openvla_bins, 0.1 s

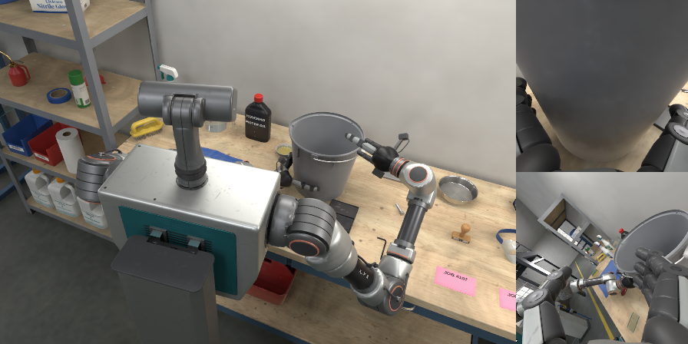R 315 -93 1354, -61 -49 62, 59 24 77, 95, tips 0 -56 145, 23 56 147, 0 56 147, -23 57 147. L 194 -3 1698, 91 -23 34, 41 61 -68, 126, tips 0 103 125, 23 -102 129, 0 -102 129, -23 -102 129. Base. Camera 1213, 2 -75 -66

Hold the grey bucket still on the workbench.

139 130 141 119 122 138 171 128 129 128 128 126 128 128 126 128 128 126 128 128 128 128 128 128 128 255 128 128 128 128 128 128 128 128 128 128 128 128 128 128 128
